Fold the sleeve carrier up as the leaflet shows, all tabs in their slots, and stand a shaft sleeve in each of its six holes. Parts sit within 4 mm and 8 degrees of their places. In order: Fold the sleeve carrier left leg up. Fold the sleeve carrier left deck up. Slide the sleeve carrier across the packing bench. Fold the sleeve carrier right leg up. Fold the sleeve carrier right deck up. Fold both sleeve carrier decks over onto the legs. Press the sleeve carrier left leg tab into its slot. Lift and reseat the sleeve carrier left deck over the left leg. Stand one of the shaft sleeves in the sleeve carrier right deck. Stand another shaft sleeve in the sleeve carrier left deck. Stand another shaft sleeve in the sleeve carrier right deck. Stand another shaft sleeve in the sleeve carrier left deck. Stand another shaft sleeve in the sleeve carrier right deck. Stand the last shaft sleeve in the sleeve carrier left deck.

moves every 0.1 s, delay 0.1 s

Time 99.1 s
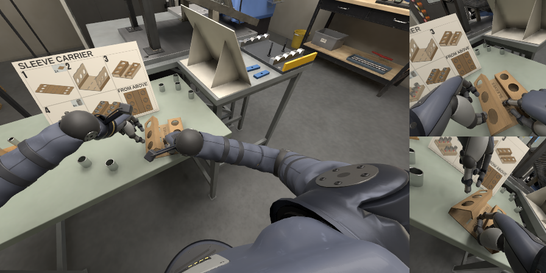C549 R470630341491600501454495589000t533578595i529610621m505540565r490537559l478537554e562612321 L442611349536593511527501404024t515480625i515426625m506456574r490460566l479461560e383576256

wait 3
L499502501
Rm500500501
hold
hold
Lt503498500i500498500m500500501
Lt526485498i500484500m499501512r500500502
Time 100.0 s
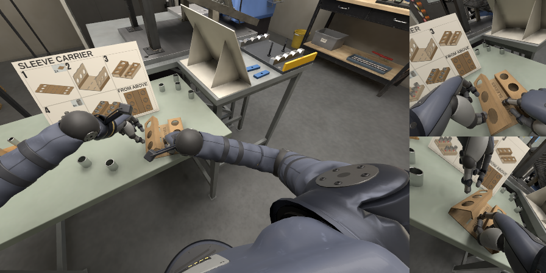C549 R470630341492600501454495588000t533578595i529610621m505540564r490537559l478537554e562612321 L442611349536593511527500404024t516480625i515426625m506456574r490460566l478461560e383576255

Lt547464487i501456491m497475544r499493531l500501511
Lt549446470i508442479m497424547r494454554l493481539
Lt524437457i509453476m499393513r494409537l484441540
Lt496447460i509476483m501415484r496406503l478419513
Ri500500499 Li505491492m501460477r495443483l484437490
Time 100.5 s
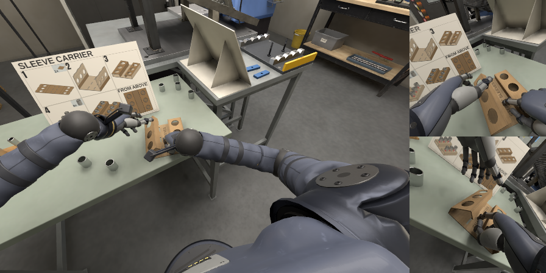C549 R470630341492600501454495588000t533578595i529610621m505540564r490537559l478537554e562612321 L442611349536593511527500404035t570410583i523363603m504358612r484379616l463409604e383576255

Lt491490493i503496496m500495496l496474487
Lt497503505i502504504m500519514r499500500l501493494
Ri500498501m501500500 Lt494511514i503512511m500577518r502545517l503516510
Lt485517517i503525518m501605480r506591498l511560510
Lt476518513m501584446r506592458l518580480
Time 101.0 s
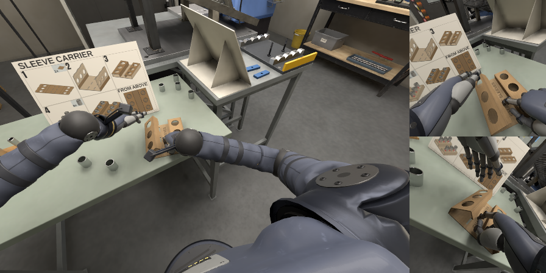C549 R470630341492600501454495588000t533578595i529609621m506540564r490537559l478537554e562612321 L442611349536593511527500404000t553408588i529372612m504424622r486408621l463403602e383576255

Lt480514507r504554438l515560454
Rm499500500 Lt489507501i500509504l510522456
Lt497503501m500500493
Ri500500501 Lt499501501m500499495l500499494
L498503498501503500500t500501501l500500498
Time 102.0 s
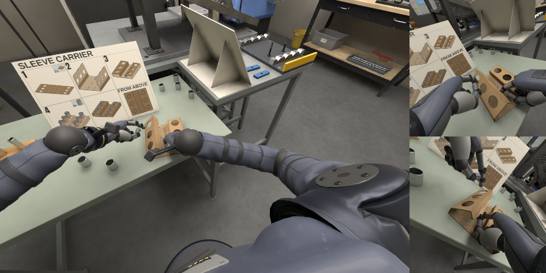C549 R470630341492600501454495588000t533578595i529610621m506540564r490537559l478537554e562612321 L439614340537592511505510401000t532422594i529390621m505460564r490463559l478463555e377577243

Ri500501500m500501500 L494510486505513500500
L498510489504511500500
L503512494503508499500
L506513500
Ri500500499 L508512503500501500500
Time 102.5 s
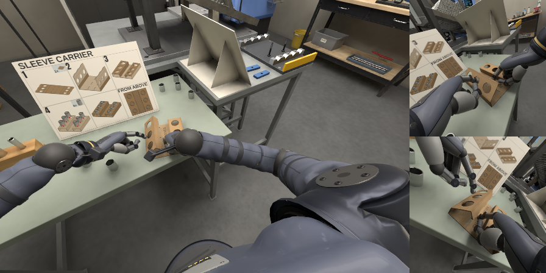C549 R470630341492600501454495588000t533578595i529611621m506540564r490537559l478537554e562612321 L439619334539591511488517402000t532422594i529390621m505460564r490463559l478463555e375577237

L507509504
Ri500499500 L505508503
Rm499501501 L504508503
L503508503
L503509503
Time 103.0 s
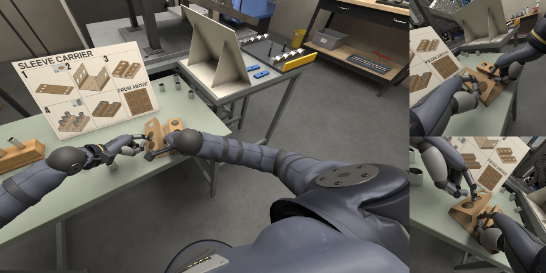C549 R470630341492600501454495589000t533578595i529611621m505540564r490537559l478537554e562612321 L443624335539591511487518402000t532422594i529390621m505460564r490463559l478463555e377580239

Ri499499501 L502508502i499500501
Ri499498501
Rm500500501
Li499500500
Li500499499
L499503502
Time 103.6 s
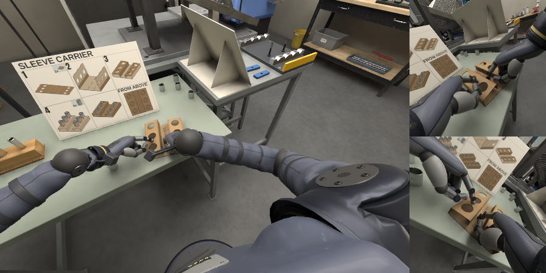C549 R470630341492600501454495589000t533578595i529610621m505540564r490537559l478537554e562612321 L443625336539591512487518402000t532422594i529389621m505460564r490463559l478463555e377581239

Rm501501501 L499505502i499500500
L500506502i499502500
L500506502
Ri499498501 L499506502
L498506502i498503501
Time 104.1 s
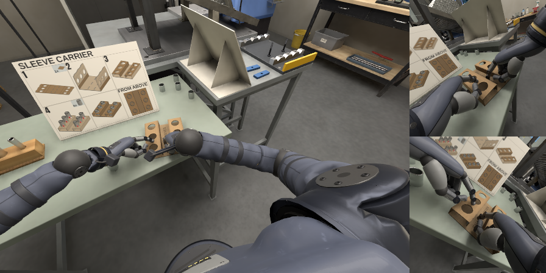C549 R470630341492600501454495588000t533578595i529610621m506540564r490537559l478537554e562612321 L443627336540591512487518403000t532422594i530389620m505460564r490463559l478463555e378582239

L498506502
L498506501
Ri499497500m499500500 L498507501
L498508502
L498508502i497504502
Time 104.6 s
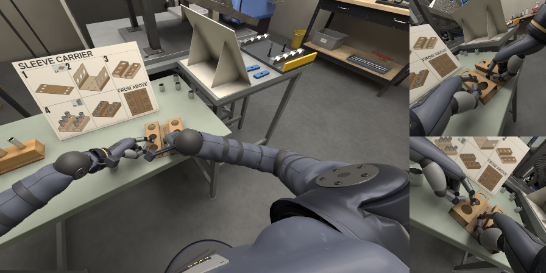C549 R470630341492600501454495588000t533578595i528609621m505540564r490537559l478537554e562612321 L443628336540591513487519403000t532422594i530388620m505460564r490463559l478463555e378583239

Ri500497501
Ri500496501 Li496504502
Li495504503
Li495505503
R501510498496501501500i500497502 L498502502i495507503
R501503499494502507500 L498493502i495505502
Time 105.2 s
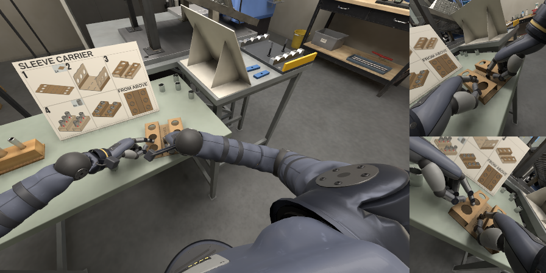C549 R470630341490600501455495589000t533578595i528607621m505541564r490537559l478537554e562612321 L443628336540591513487520403000t532422594i530388621m505460564r490463559l478463555e378583239

R502491501494502509500 L495483501497500503500i495505502
R503474501496502507500i501501500 L491473499497502507500i497504501
R507464502498498504500i501503499 L487467498498504511500i502499499
R515470506501491502500i500504499 L484467497498504514500i503497499e493469507
R524478511502486501500 L483469497497504514500i503496499
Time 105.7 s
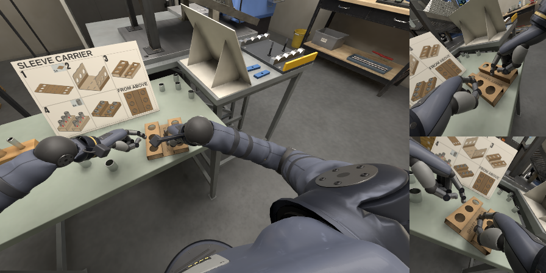C550 R474618342480598495452495587000t533578595i529608622m505541564r490537559l478537554e569608322 L437614334526596508480513403000t532422594i527392622m505460564r490463559l478463555e375572240

R529481513502484501500 L485472498497503512500
R531482512503486500500 L489479498498502508500
R532481511503491498500 L494490498499502504500
R532482510502495496500
R529486509501498496500
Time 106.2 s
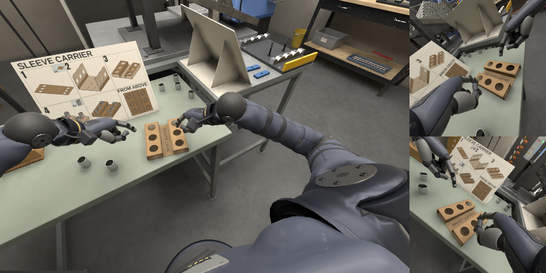C550 R491607348484599496434492575000t533578595i528610622m505541564r490537559l478537554e589594323 L431605333513599504475507403000t532422594i528390622m505460564r490463559l478463555e373564241

R521491506500499497500
R510495502500500498500
hold
hold
hold
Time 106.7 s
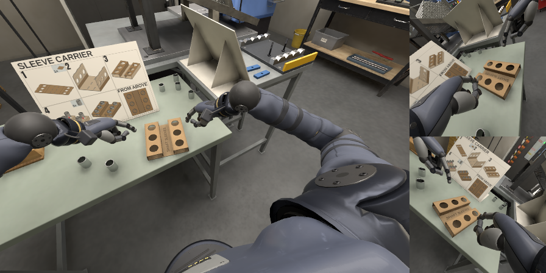C550 R497605350487599497434494574000t533578595i528610622m505541564r490537559l478537554e593590323 L431605333514599504475507403000t532422594i528390622m505460564r490463559l478463555e374564241

hold
hold
L501499499
hold
hold
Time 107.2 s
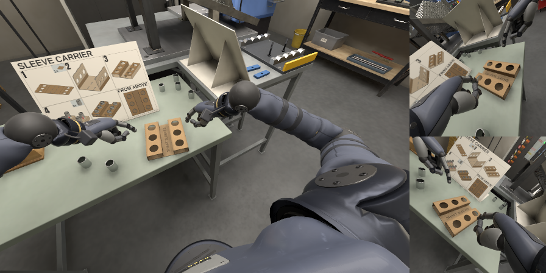C550 R497605350487599496434494575000t533578595i528610622m505541564r490537559l478537554e593590323 L432605333514599504475507403000t532422594i528390622m505460564r490463559l478463555e374564241

hold
B505500503
B516500510
R499501502 L499501501 B531501519
B544501526
R496503504 B552501530
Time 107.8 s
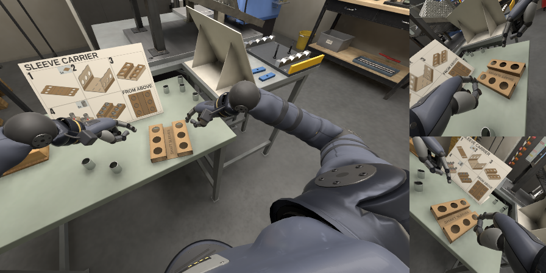C549 R496604350486599497434493575000t533578595i528610622m505541564r490537559l478537554e590590327 L431604333513599504475507403000t532422594i528390622m505460564r490463559l478463555e371564243

L498502502 B554501531
B551501531
L500499498500499500500 B542501526
B529501518
L502498498 B514500508
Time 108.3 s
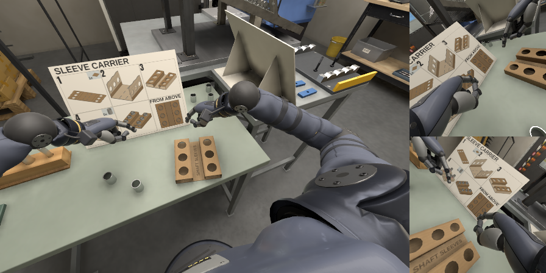C550 R497605350487599496434494575000t533578595i528610622m505541564r490537559l478537554e593590324 L432605332514599503476507403000t532422594i528390622m505460564r490463559l478463555e373564241

R503498497
hold
hold
hold
hold
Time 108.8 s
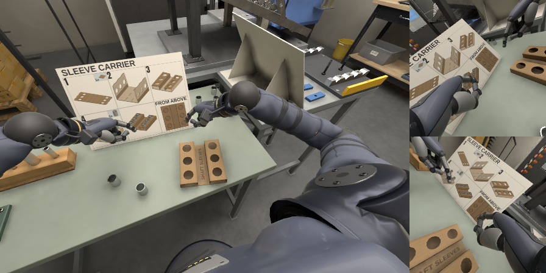C549 R496605350487599497434494575000t533578595i528610622m505541564r490537559l478537554e593590323 L432605333513599504476507403000t532422594i528390622m505460564r490463559l478463555e373564242

hold
hold
hold
hold
hold
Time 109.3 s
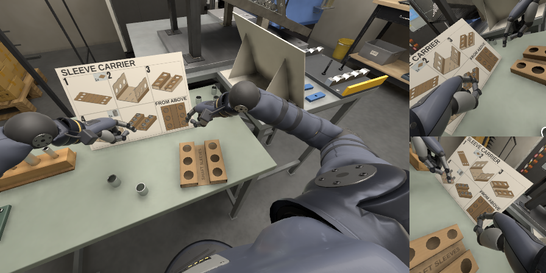C550 R496605350487599497434494575000t533578595i528610622m505541564r490537559l478537554e593590323 L432605333513599504476507403000t532422594i528390622m505460564r490463559l478463555e373564242

Lt500504506i500501500m500501502
Lt498519519i498502501m500502516r500500501
Lt492551531i497504502m500481548l500499501
Lt486572525i496503502m501451556r500498505l501500501
Lt486571510i497503502m501439542r500499504l501499504
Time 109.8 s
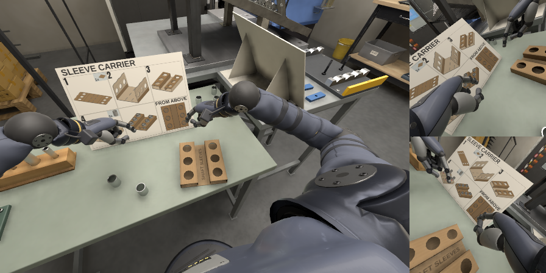C550 R496605350487599497434494575000t533578595i528610622m505541564r490537559l478537554e593590323 L432605333514599504476507403013t528452620i526392623m505456598r490462560l478462555e373564241

Lt490540501i498501501m501456515
Lt495522496m500480501r500500502
Lm500488499r500499501l500499501
Lr500499501l500499501
Lr500499501
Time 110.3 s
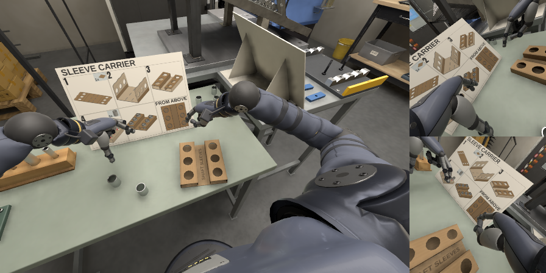C550 R497605350487599496434494575000t533578595i528610622m505541564r490537559l478537554e593590323 L432605333514599504476507403096t516511623i524394624m506397625r490461564l479461559e374564241

hold
Rt500499501 Lr500499501
Rt499489512i499499500m500499507
Rt496465527i497498502m500505535r500501501l500500501
Rt489430529i496497502m500531555r500501503l501500501
Rt486425517i496494503m501564551r500502506l501501504
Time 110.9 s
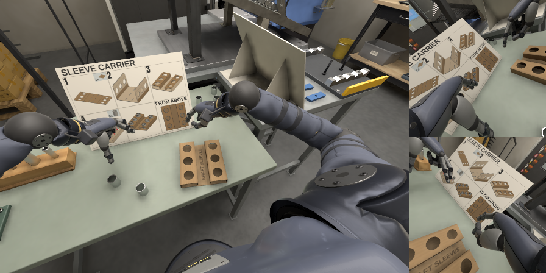C550 R497605350487599496434494575001t531558614i527610623m505539586r490538560l478537555e593590323 L432605333514599504476507403096t515512623i524394624m506394625r490460566l479461560e374564241

Rt487449504i498497501m501560527
Rt492472497
Rt496488497m501513499
Rr500501501l500501501
hold
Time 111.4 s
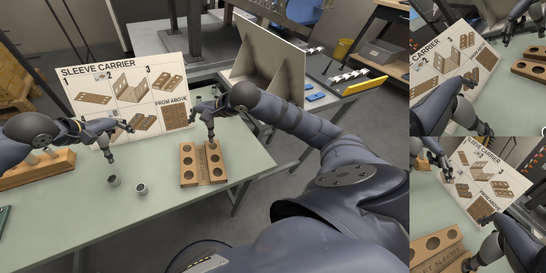C550 R497605350487599496434494575096t516490624i524603625m506605626r490539565l479538558e593590323 L432605333514599504476507403096t515512623i524394624m506394625r490460566l479461560e374564241

Rm500501500
R503501505500501500500t499510501i500494500m500494500 L503501496500502501500t500489501i500507501m500507500
R512503517500502499500t500511501i500489500m500489500 L509504486500508502500t500484501i500512501m500512500
R521504529500504497500t500512501i500489500m500489500 L515506476500513503500t500485501i500513501m500512500
R527505538501505497500t500512500i500490500m500489500 L518507471500515504500t499488500i500512500m500512500
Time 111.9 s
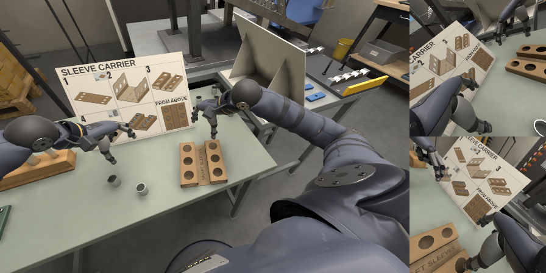C550 R501606357489599497436495577081t515499624i524593625m506596626r490540566l478539559e596587322 L435606327511599502465506406078t516498624i523406625m506404625r490460566l479461560e373565239

R529507542501506497500t500512500i500488500m500488500 L519507471500516504500t499487500i500512500m500512500
R530507543501506496500t500512500i500488500m500488500 L519508471500517504500t500493500i500511500m500512500
R530506543500506496500t500505500i500496500m500489500 L518508471500517504500t500494500i500505500m500510500
R530506543501506496500t500504500i500496500m500495500 L518507472499515504500i500505500m500505500
R528506541501505497500t500503500m500496500 L516507474499514503500t500499500i500501500m501500500e499498498
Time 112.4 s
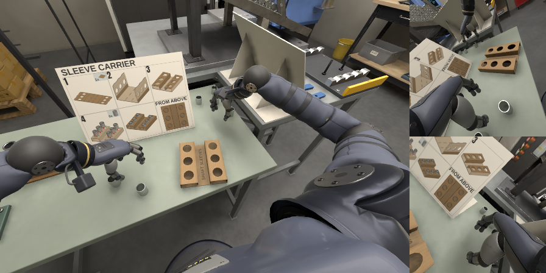C550 R518610381495600499445499583053t515512625i524581626m506580626r490540566l478539559e601582321 L445611311503600500438502421051t515486624i523419626m506420625r490460566l479461560e372566236

R526506536501505497500t500499500i500499500m500499500 L514506479500512503500t500493499i500504499m500502499r500500499l500500498
R522505531501505497500t500505499i500497499m500496499r500500499 L509504485500508502500t501500500i500501500m500501500r500500501l501500500
R516504525501504497500t500501500i500499500m500499500r500500501 L504502492t500494500i500504500m500505500r500500499l500500499
R511503517t500507499i500496499m500496499r500500499 L501500498499501500500t500502500i501500500m500500501r500500501l500500501
R505501507t500499500i500501500m500501500r500500501
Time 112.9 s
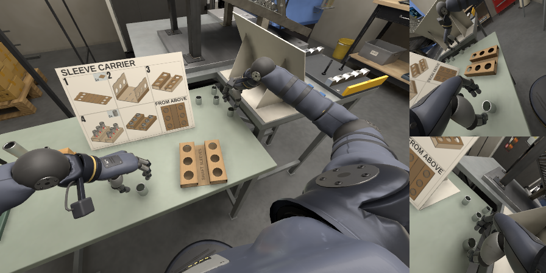C550 R529613397500600499451501587046t515516624i523577625m506577625r490540566l478539559e599582323 L450613304500600500429500430043t515482624i524423625m506423625r490460565l479461559e372565236

Rt500499500
Li500499500
R500500500
hold
hold
hold
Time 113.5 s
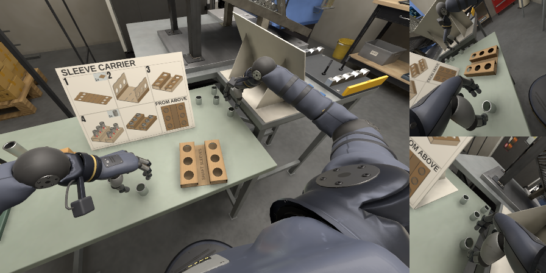C550 R529613397500600500451500587048t515516624i523578625m506578625r490540566l478539559e599582323 L450612304500600499429500430048t515484624i524422625m506421626r490460566l478461560e372565236

R499499500
hold
R500500500
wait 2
R501508500
R501517500500501500500t500502500i500498500m500498500
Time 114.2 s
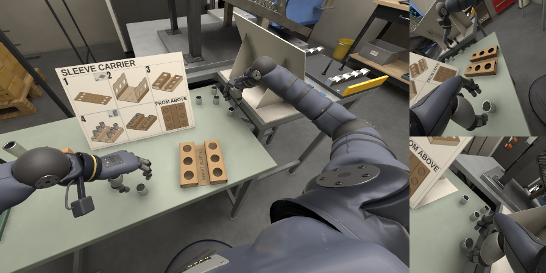C550 R529613398500600500451500587048t515516624i523578625m506578625r490540566l478539559e599582323 L450612304500600500429500430048t515484624i524422625m506421626r490460566l478461560e372565236

R501520500t500504500r500500499
R500517500t500501500i500499500m500499500
R500512500t500502500m500499500
R500508500t500507499i500496500m500496499r500500499l501500499
R500505499t500500501i500500501m500500501r500500501l501500501
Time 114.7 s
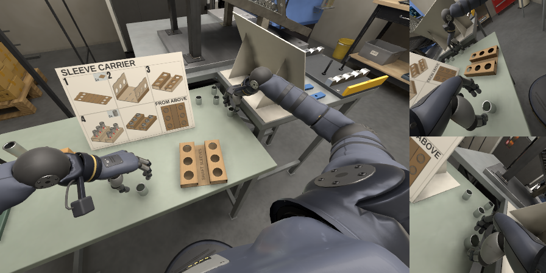C550 R529622398500600500451500587043t515518624i523577625m506576625r490540566l478539559e599585322 L450612304500600500429500430048t515484624i524422625m506421626r490460566l478461560e372565236

Rt500506500i500497500m500497500r500500499l501500500
Rt500498500i500499500m500500501r500500501l500500501
Rt500502500i500497500m500497500
Rt500509500i500490500m500490500
Rt500511500i500488500m500488500
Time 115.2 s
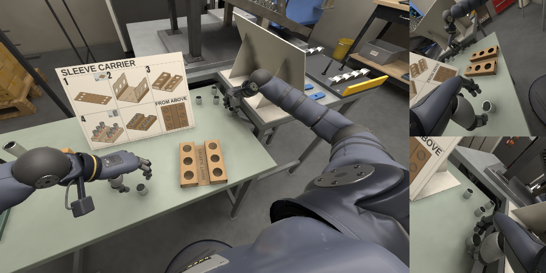C550 R529623397500600500451500587033t515523624i524572626m506571626r490540566l479539560e599585321 L450612304500600500429500430048t515484624i524422625m506421626r490460566l478461560e372565236

Rt500505500i500493500m500495500
Rt500504498i500500499m500499498r500500499l500500499
R500500500t501511496i499498498m500497497r500500497l500500497
R500499500t501516495i499495498m500494497l501500497
R500490500t501514496r500500497
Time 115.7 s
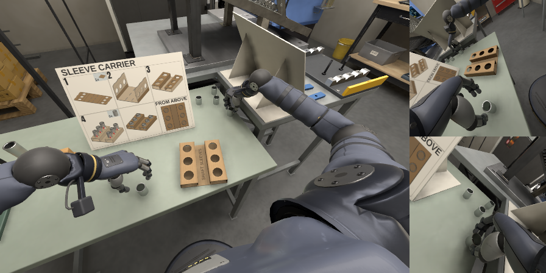C550 R529623397500600500451500587023t515529623i524567625m506567625r490540564l479539557e599585321 L450612304500600499429500430048t515484624i524422625m506421626r490460566l478461560e372565236

R499477499t501514496i499492498m499492497r500500497l501501497
R495468490500498500500m499491497r500500497
R490465478500496500500r500500497
R485471466500495500500r500500497l500500498
R482479458500493500500
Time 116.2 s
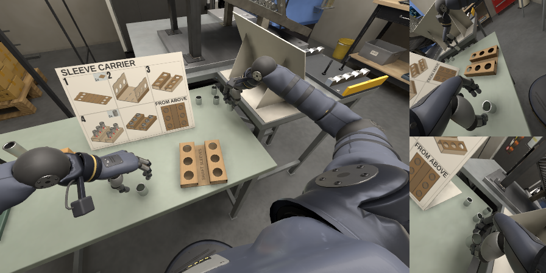C550 R525607389500600500447500585022t515529624i524566625m506566625r490540560l479540554e601580322 L450612304500600499429500430048t515484624i524422625m506421626r490460566l478461560e372565236

R481488455500489500500m500493498r500501497l500500498
R481495456499484500500
R481499458499481500500
R482503460499481500500r499501499l500501499
R484505465499481500500
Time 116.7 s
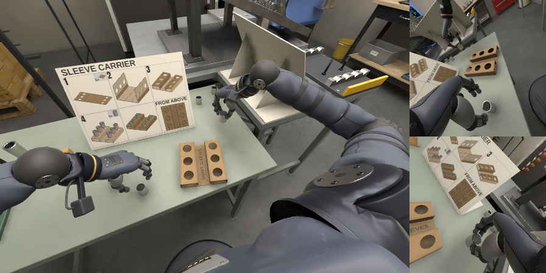C550 R515605365500600500425500566022t515529624i524566625m506566625r490541557l479540552e605577320 L450612304500600499429500430048t515484624i524422625m506421626r490460566l478461560e372565236

R486507470499481500500
R488509474500481501500r500501499l500501499
R489510475500481501500
R490509477499482500500
R491508480499485500500
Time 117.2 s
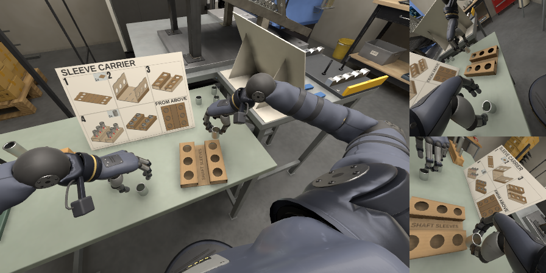C550 R509609350500600500406500535022t515529624i524566625m506566625r490542556l478542551e605579319 L450612304500600500429500430048t515484624i524422625m506421626r490460566l478461560e372565236

R494505488500490500500
hold
R500500499
hold
hold
hold
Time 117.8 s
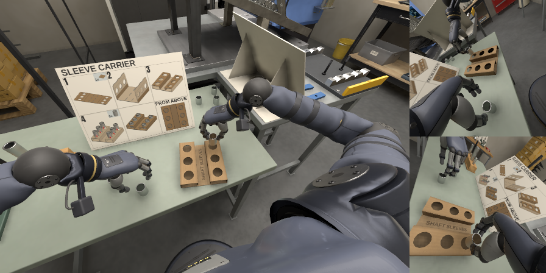C550 R507611347500600500404500527022t515529624i524566625m506566625r490542556l478542551e605580319 L450612304500600500429500430048t515484624i524422625m506421626r490460566l478461560e372565236

R501506499 L500510500
R501512499 L500519500501500500500m500501499
R501514499 L500520499t500495500i499502500m500503499r500500499l501500499
R500512499 L500516500t500497500i500503500m500504499r499500500l501500500
R500512499 L500512500t500497500i500502500m500501500
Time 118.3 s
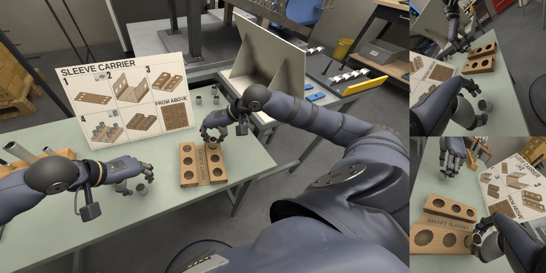C550 R508616347500600500404500527022t515529624i524566625m506566625r490542556l478542551e606580317 L450620304500600500428500430045t515482624i524423625m506423625r490460566l479461559e372569235

R500512500 L500508500t500493500i500504500m500504500r500500498l500500498
R500511500t500514496m500492497r500501500 Lt500494500i500507500m500506500r501500500l499500500
R500508500 L500501500t500490500i500511500m500511500r500500501l500500501
R500505500 Lt500490500i500511500m500511500r500500501l500500501
R500503500t500510498i499495499m500494498 Lt500499500i500501500m500501500
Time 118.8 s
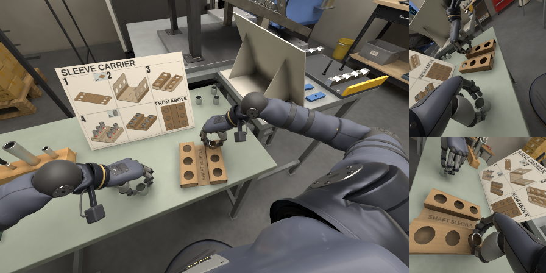C550 R508621347500600500404500527022t515529624i524566625m506566625r490543556l478542551e606582316 L450623305500600500429500430024t515473624i524433625m506434625r490460566l479461560e373571235

R500502500t500504499i500498499m500498499 Lt501493498i499502499m500501499r500500498l500500498
Rt500499500i500501500m500501500 Lt501487496i499505498m500504498r500500497l501500497
Rt500498500i500502500m500502500 Lt501485495i499507498m500506497r500500497
Rt500496500i500503500m500503500 L500500500t501485496i499509498m500508497r500500497l501499497
Rt500496500i500503500m500503500 Lr500500497
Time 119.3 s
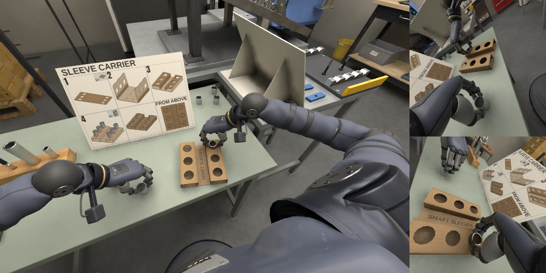C550 R508622347500600500404500527026t515528623i524568625m506569625r490543556l478542551e606582316 L450623304500600500429500430022t515470623i524433625m506433624r490460563l479461556e373571235

Rt500496500i500503500m500503500 Lr500500497l500500498
Rt500496500i500503500 Lr500500497l500500498
R500499500t500496500m500502500
R500490500t501496501i500503500m500502500 Lr500499497l500499498
R501480504500501500500t501493501i500505500m500505500r500499502l500499501 L500498500
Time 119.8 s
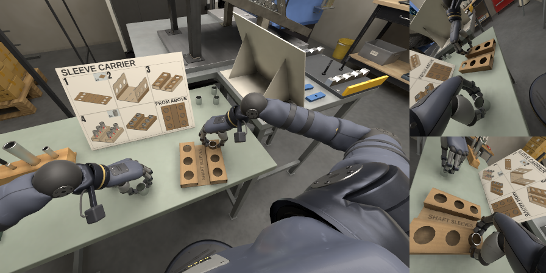C550 R507620347500600500404500527034t515523623i524572625m506572625r490543556l478542551e606582316 L450623304500600500429500430022t515471624i524434625m506434624r490460559l479460553e373571235

R504479519500505500500t500493501i500506501m500506501r500498503l500499503 L500488500
R507484535500508500500r500498507l501498506 L501477501r499499499l500499498
R508489545499510500500t500497500l500499504 L508469509500499500500
R508493549500511500500t500498500i500501500r500499503 L516466519500498500500e507483529
R504495551500511500500r500500502l500500502 L524472528499497500500r500499499
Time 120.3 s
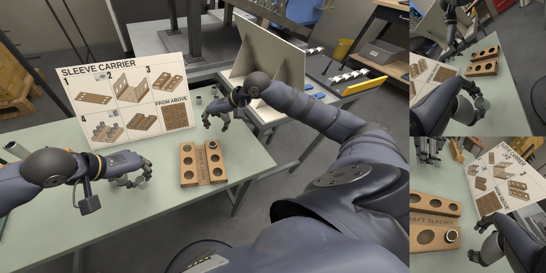C550 R511612366500600500409500541047t515516624i524578626m506578626r490541563l478540556e602581321 L453610309500600501430501429022t515471624i524434625m506434624r490458557l478459551e374565241

R499496551500511500500r500500502 L530480534499496500500
R493497550501511500500 L533488538500495500500
R487498549501512500500r500500502l500500502 L533495538501495500500
R481499547501513500500 L533502537501495500500
R477499545501512500500 L532507536501495500500
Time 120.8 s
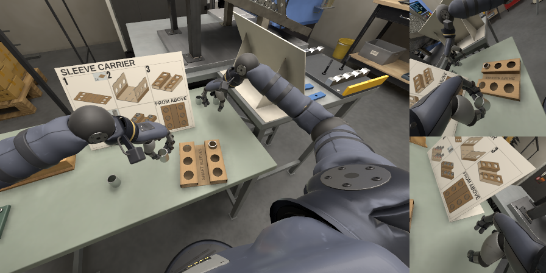C550 R505610393500600499420500560048t515516624i524578626m506578626r490540565l478540559e584586332 L470604329500600500436500423022t515471624i524434625m506434624r490458556l478458551e388563266

R476499544501511500500l501500501 L528511532501496500500e531503529
R477500543501511500500l501499501 L523513527501496500500
R479500538502510499500 L518511521501497500500
R482500532502508499500 L513510515500498500500
R487503523501507500500 L507505508
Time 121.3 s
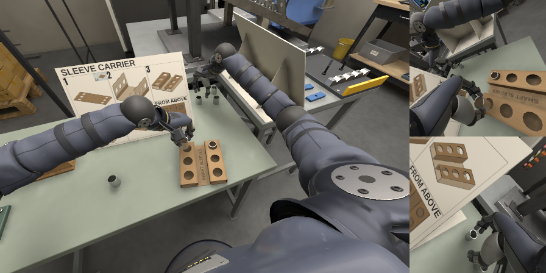C550 R494610415500600499433501574048t515516624i524578626m506578626r490540566l479539560e561584341 L482610343500600499441499419022t515471624i524434625m506434624r490458556l478458551e402565278

R492507514501506500500
R496506506
L500500499501500500500
hold
hold
